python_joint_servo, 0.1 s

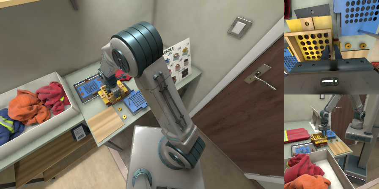R joints -53 33 -2 108 1 38 96, 369 377 77, 1 -1 -100, -73 -69 0, 17. Torso joints 505. Base. Head 6 57. Camera -7 157 703, 54 5 -84, 10 -100 0
arm.servo_j([-0.921, 0.584, -0.040, 1.889, 0.019, 0.670, 1.683])
arm.gripper.move(0.017)
torso.move(0.505)
base.move(0.000, 0.000, 0.000)
head.move(0.099, 1.000)

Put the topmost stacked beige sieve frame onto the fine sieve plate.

arm.gripper.move(0.000)
